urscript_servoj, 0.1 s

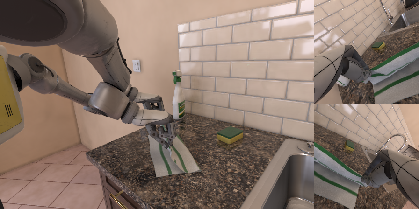R joints 102 29 -99 108 -141 72 -70, 605 61 1006, 30 4 -95, 94 15 30, 0, tips 17 43 134, 18 55 135, 7 49 68, -11 46 60. L joints 19 51 -33 136 6 -86 65, 580 290 1001, 32 5 -95, -94 -14 -32, 0, tips 18 -46 133, 18 -58 136, 7 -49 68, -11 -47 60. Torso joints 763. Camera 596 -445 1284, -3 96 -28, 100 1 -7
servoj([1.7865, 0.5003, -1.7235, 1.8764, -2.4548, 1.2571, -1.2190]) # right
rq_move(255) # right
set_thumb([0.017, 0.043, 0.134]) # right
set_index([0.018, 0.055, 0.135]) # right
set_middle([0.007, 0.049, 0.068]) # right
set_ring([-0.011, 0.046, 0.060]) # right
servoj([0.3378, 0.8980, -0.5765, 2.3655, 0.0992, -1.4989, 1.1334]) # left
rq_move(255) # left
set_thumb([0.018, -0.046, 0.133]) # left
set_index([0.018, -0.058, 0.136]) # left
set_middle([0.007, -0.049, 0.068]) # left
set_ring([-0.011, -0.047, 0.060]) # left
set_torso([0.763])

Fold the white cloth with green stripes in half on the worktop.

servoj([1.8139, 0.5258, -1.7049, 1.7909, -2.3378, 1.1668, -1.3322]) # right
set_thumb([0.020, 0.070, 0.122]) # right
set_index([0.023, 0.028, 0.121]) # right
set_ring([-0.011, 0.046, 0.061]) # right
servoj([0.4247, 0.9094, -0.5390, 2.3323, 0.2508, -1.5539, 1.1046]) # left
set_thumb([0.021, -0.071, 0.121]) # left
set_index([0.023, -0.031, 0.122]) # left
set_ring([-0.011, -0.046, 0.060]) # left
